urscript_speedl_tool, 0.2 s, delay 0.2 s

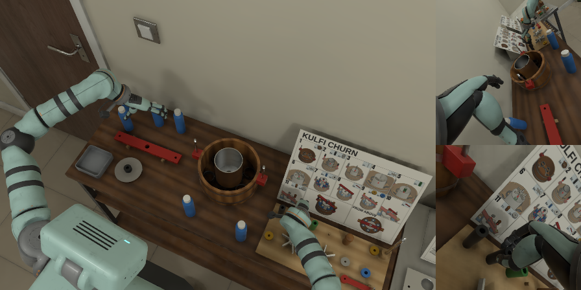R 230 1286 466, 0 100 0, 54 0 84, 13, tips 13 25 104, 18 48 105, 3 53 105. L -277 1058 724, 0 100 0, -100 0 -5, 81, tips 13 26 94, 18 -105 94, 4 -105 95. Base. Camera 1352, -3 86 50, 100 4 0

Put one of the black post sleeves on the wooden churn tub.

speedl(in_tool([0.000, 0.005, -0.109, -0.04, 0.01, -0.04]), a=5) # right
rq_move(255) # right
set_thumb([0.000, 0.000, 0.000]) # right
set_index([0.000, 0.000, 0.000]) # right
set_middle([0.000, 0.000, 0.000]) # right
speedl(in_tool([0.000, 0.000, 0.000, 0.00, 0.00, 0.00]), a=5) # left
rq_move(0) # left
set_thumb([0.000, 0.000, 0.000]) # left
set_index([0.000, 0.000, 0.000]) # left
set_middle([0.000, 0.000, 0.000]) # left
set_base([0.000, 0.000, 0.00])
